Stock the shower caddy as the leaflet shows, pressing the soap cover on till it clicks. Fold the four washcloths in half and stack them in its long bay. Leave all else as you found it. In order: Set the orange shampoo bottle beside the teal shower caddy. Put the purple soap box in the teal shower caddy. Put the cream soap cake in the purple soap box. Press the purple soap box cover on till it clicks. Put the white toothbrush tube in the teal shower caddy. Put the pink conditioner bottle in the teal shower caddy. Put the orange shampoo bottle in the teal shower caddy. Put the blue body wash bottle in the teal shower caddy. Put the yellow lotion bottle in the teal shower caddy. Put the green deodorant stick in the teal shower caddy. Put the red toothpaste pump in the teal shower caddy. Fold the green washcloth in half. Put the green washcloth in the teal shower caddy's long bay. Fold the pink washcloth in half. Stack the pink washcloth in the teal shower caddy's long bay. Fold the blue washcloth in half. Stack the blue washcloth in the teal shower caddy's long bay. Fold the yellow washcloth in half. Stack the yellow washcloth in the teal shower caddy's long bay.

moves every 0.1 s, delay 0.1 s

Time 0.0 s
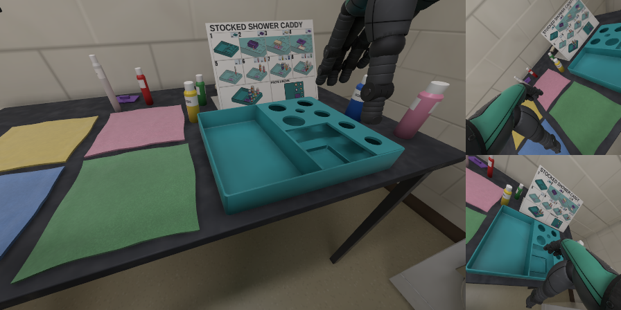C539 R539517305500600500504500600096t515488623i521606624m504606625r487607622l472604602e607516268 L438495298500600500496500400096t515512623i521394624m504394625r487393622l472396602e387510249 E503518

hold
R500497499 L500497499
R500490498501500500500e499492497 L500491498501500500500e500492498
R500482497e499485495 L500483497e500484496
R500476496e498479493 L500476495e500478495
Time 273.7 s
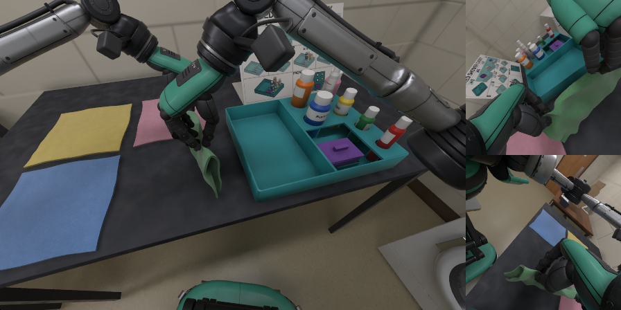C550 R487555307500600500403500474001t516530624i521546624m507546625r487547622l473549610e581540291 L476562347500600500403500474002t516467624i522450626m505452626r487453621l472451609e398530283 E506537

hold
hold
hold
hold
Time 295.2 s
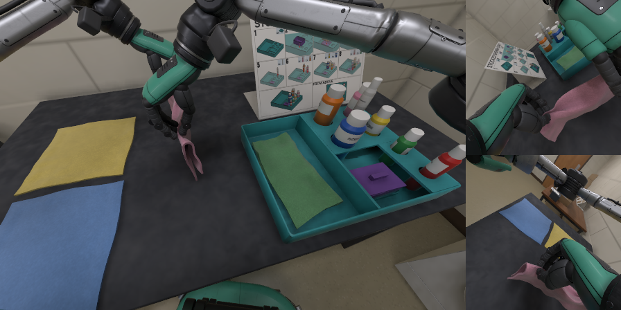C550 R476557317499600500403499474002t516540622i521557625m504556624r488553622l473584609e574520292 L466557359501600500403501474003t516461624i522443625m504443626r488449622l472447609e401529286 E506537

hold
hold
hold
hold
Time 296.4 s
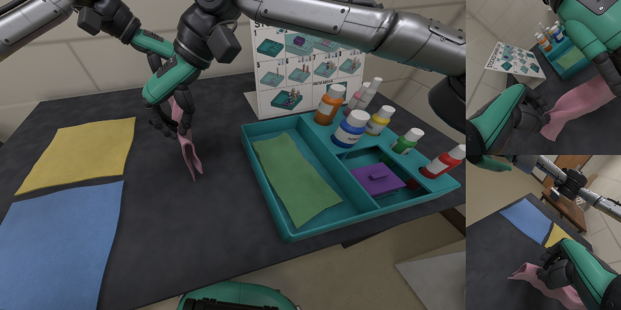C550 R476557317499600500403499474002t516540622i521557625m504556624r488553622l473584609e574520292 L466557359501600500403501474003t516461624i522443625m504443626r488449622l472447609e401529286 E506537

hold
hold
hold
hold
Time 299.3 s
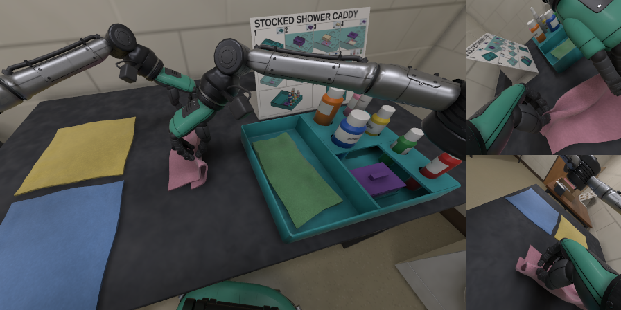C550 R483578319499600500403499474002t516540622i521557625m504556624r488553622l473584609e581530291 L472579361501600500403501474003t516461624i522443625m504443626r488449622l472447609e403536287 E506537

R515517504 L515515503
R513517503 L514515503
R511516502 L511515502e507503505
R509514502 L509514502e505502503
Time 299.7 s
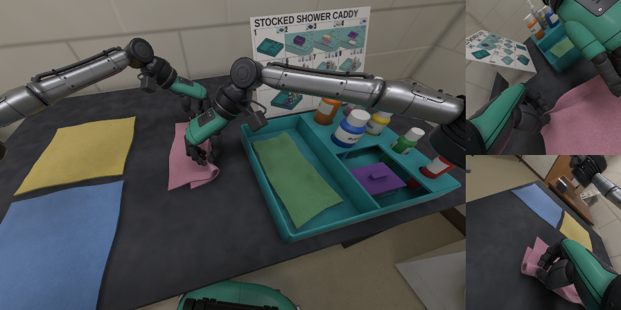C550 R489586321499600500403499474002t516540622i521557625m504556624r488553622l473584609e584534290 L478586362501600500403501474003t516461624i522443625m504443626r488449622l472447609e407538290 E506537

R507511501 L507511502
R505509501 L506509501
R503505501 L503505500
hold
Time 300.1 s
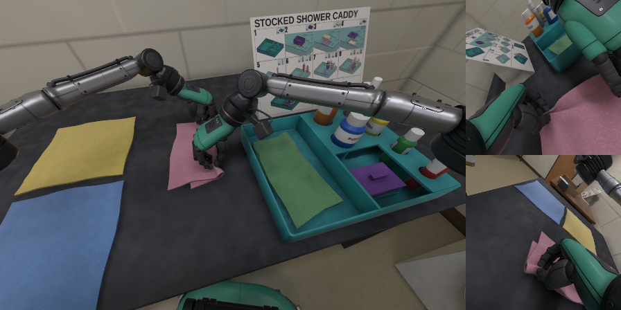C550 R491590321499600500403499474002t516540622i521557625m504556624r488553622l473584609e586536289 L480589363501600500403501474003t516461624i522443625m504443626r488449622l472447609e408539291 E506537

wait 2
Rt500505498i500496498m500501500r499503500l500499500
Rt499491501i500508500m500511501r499511501l500498500
Rt499478502i500517501m500516501r500523501l500497500
Rt499475503i500519501m500520501r499519501l500499500 L500500500
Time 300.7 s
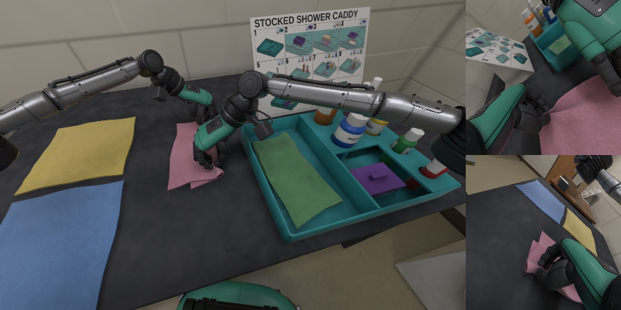C550 R491590321499600500403499474016t516533623i521564625m504565625r487563623l472582609e586536289 L480589363501600500403501474003t516461624i522443625m504443626r488449622l472447609e408539291 E506537

Ri500515500r501511499l500499500
Rt500492500m500508500r500508499
Ri500503500
hold
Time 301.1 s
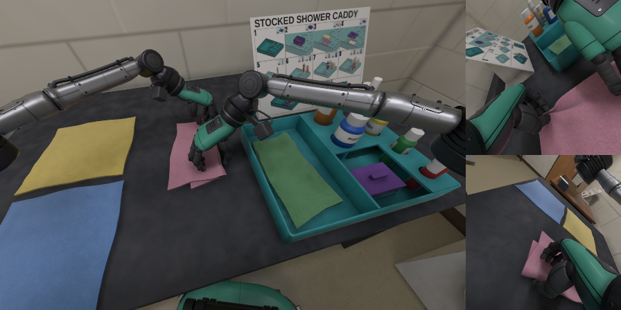C550 R491590321499600500403499474048t515515624i521578625m504579625r487578622l472582609e586536290 L480589363501600500403501474003t516461624i522443625m504443626r488449622l472447609e408539291 E506537

hold
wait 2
R500491499
R498483498
R491481496501500498500
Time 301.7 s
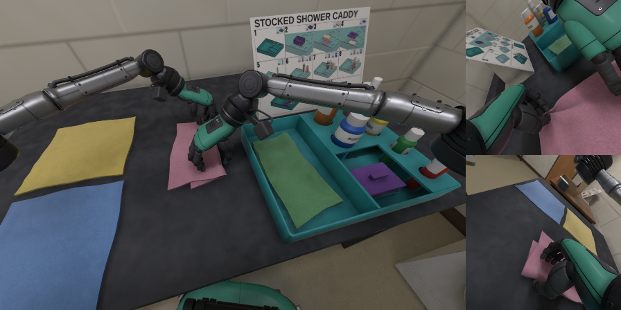C550 R491587321499600500403499474049t515515624i521579625m504579625r487580622l472582609e586535289 L480590363501600500403501474003t516461624i522443625m504443626r488449622l472447609e408539291 E506537

R484485494501500497500e486485505
R478491492501500497500
R475495491501500497500
R474498491
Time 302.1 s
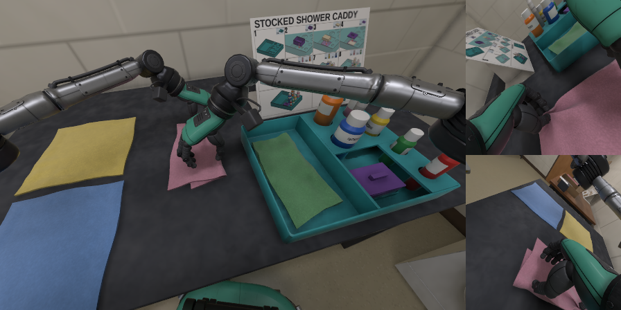C550 R484582318503600501403503474049t515515624i521579625m504579625r487580622l472582609e579530292 L480590363501600500403501474003t516461624i522443625m504443626r488449622l472447609e408540291 E506537

R474499491500500498500
R474501491501500498500
R476504491501500498500e478495503
R480508493
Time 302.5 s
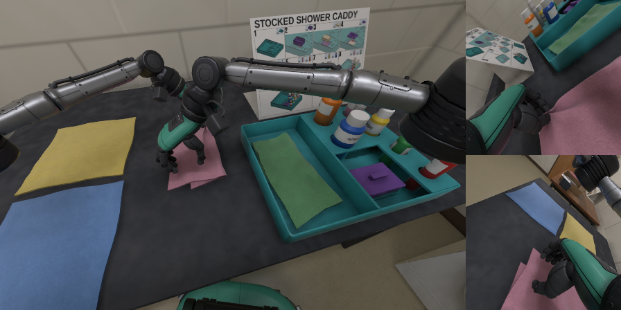C550 R473582315507600502404507474049t515515624i521579625m504579625r487580622l472582609e569529294 L480590363501600500403501474003t516461624i522443625m504443626r488449622l472447609e408539291 E506537

R484511495500500499500
R490514497
R494514498
R498512499501500500500
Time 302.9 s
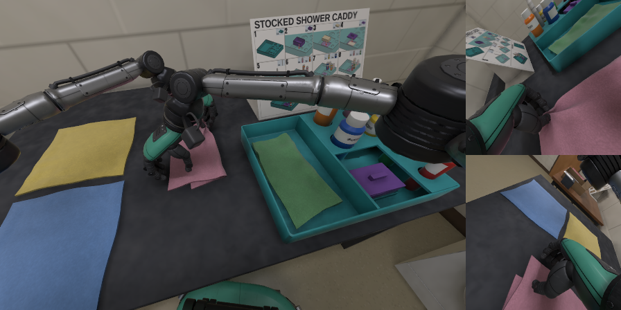C550 R467588313508600502404509474049t515515624i521579625m504579625r487580622l472582609e564531294 L480590363501600500403501474003t516461624i522443625m504443626r488449622l472447609e408540291 E506537

R499509499
R500505500
R500502500
hold
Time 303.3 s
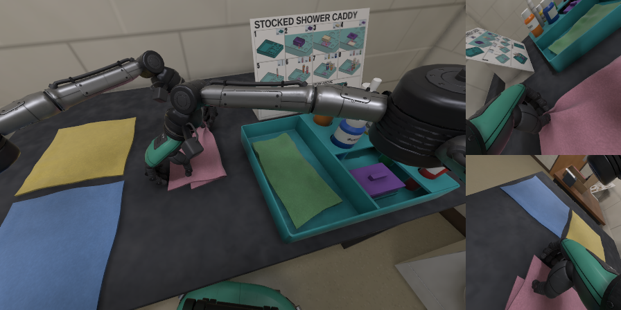C550 R466591313508600502404509474049t515515624i521579625m504579625r487580622l472582609e564532294 L480590363501600500403501474003t516461624i522443625m504443626r488449622l472447609e408540291 E506537

hold
R500502500
R500503500
R500503500
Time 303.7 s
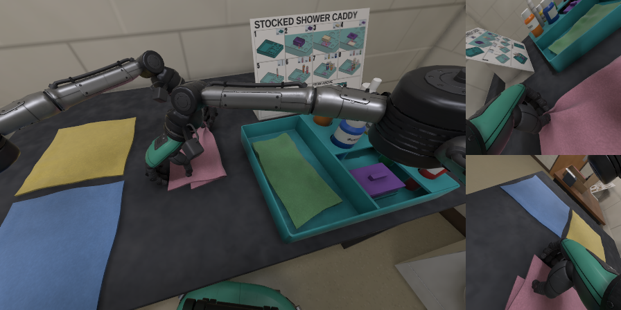C550 R466592313508600502404509474049t515515624i521579625m504579625r487580622l472582609e564533294 L480590363501600500403501474003t516461624i522443625m504443626r488449622l472447609e408540291 E506537

R500503500
hold
R500501499
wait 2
R503502500t500503500i500497500m500497500r500497500l500498500
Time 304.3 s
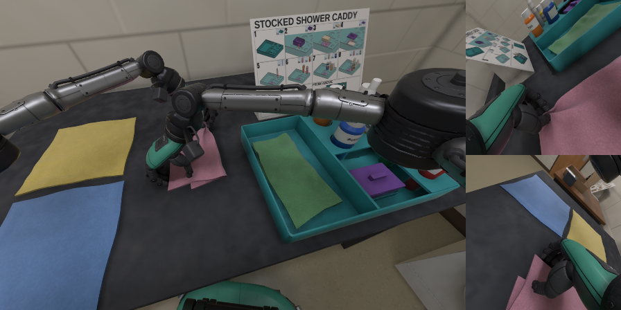C550 R466593313508600502404509474049t515515624i521578625m504579625r487580622l472582609e564533294 L480590363501600500403501474003t516461624i522443625m504443626r488449622l472447609e408540291 E506537

R506502501t500506500i500495500m500495500r500495500l500496500
R508502502i500495500r500494500l500496500
R508502502t500504500m500495500r500494500l500496500
R508501502t500503500i500495500m500495500r500494500l500496500e506496500
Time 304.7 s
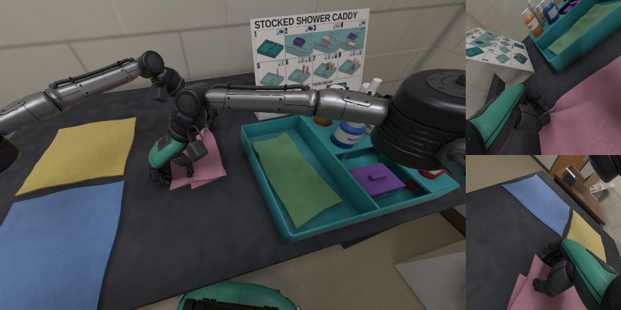C550 R468593313508600502404508474040t515521624i521577626m504574625r487574622l472578609e566534294 L480590363501600500403501474003t516461624i522443625m504443626r488449622l472447609e408540291 E506537

R509501502t500502500i500494500m500495500r500494500l500496500
R508501502t500502501m500495500r500494500l500495500
R506500502t500501501i500494500m500495500r500494499l500495500
R504500501t500501501i500494500m500495500r500494499l500495500
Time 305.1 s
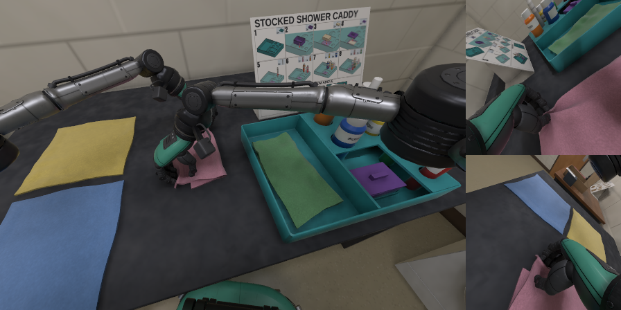C550 R471592314508600502404509474028t515527624i521572626m504568625r487567622l472572609e568532294 L480589363501600500403501474003t516461624i522443625m504443626r488449622l472447609e408539291 E506537

R503500501t500502501i500494500m500495500r500494500l500495500
Rt500502501i500494500m500495500r500495500l500495500
Rt500502501i500494500m500495500r500495500l500495500
Rt500503500i500494500m500495500r500494500l500494500
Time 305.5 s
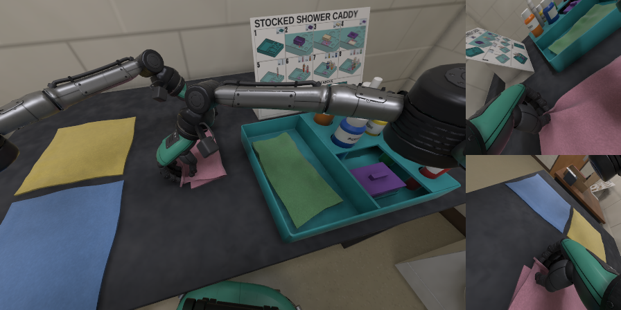C550 R472592314508600502404509474017t515531624i521565626m504562625r487560622l472566609e568532294 L480589363501600500403501474003t516461624i522443625m504443626r488449622l472447609e408539291 E506537

Rt500505500i500493500m500494500l500494500
Rt500506499i500493499m500494499r500495500l500494500
Rt499506499i500492499m500494499r500494500l500494500
Rt499502499i500491499m500493499r500494500l500494500
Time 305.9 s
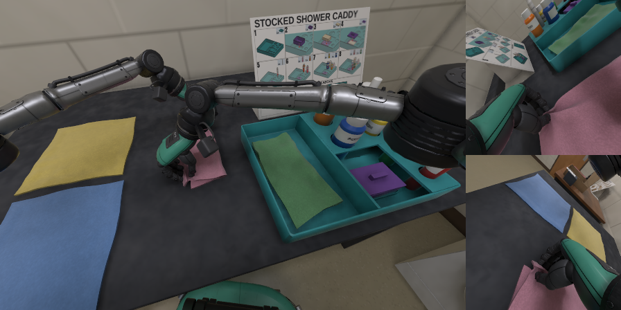C550 R472592314508600503404509474011t516533625i521560626m504558626r487555622l472559609e568532294 L480589363501600500403501474003t516461624i522443625m504443626r488449622l472447609e408539291 E506537

Rr500494500l501494500
Ri500497499m500493499r501495499l501494500
R501501500m500493499l501494500
Rm500493499
